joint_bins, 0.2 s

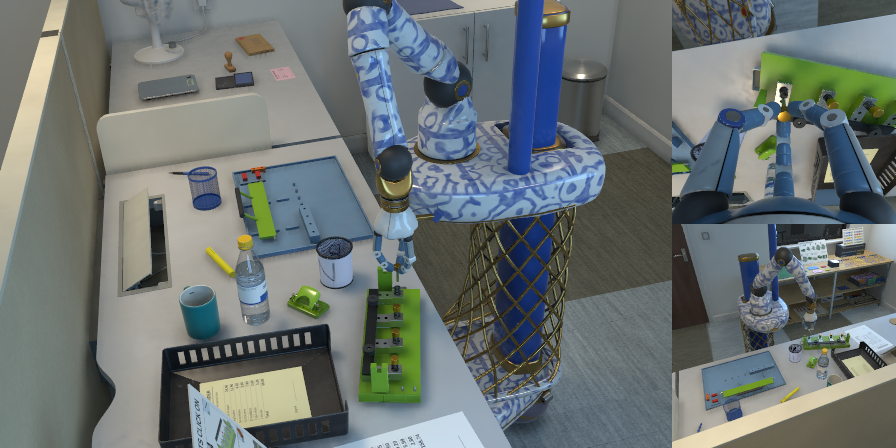R joints -20 38 37 128 -50 29 45, 270 283 126, -1 1 -100, 61 79 0, 10, tips 0 -13 146, 12 6 147, -12 6 147. Torso joints 593. Base. Camera 635 1588 1106, -15 -83 -54, -97 22 -6

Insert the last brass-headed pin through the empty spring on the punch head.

121 133 119 127 120 122 135 0 128 128 128 128 128 128 128 128 128 128 128 128 128
